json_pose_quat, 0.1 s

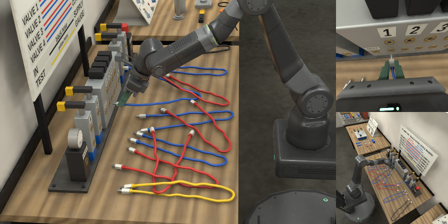R 704 67 80, 54 1 -84, 2 -100 0, 15. Base. Camera 302 1563 1025, 13 -83 -54, -99 -13 -5
{"arm": {"position": [0.704, 0.067, 0.080], "rotation": [0.001, -0.960, -0.009, -0.279], "gripper": 0.015}, "base": [0.000, 0.000, 0.000]}

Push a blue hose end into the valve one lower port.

{"arm": {"position": [0.710, 0.068, 0.081], "rotation": [0.003, -0.965, -0.003, -0.261], "gripper": 0.000}}
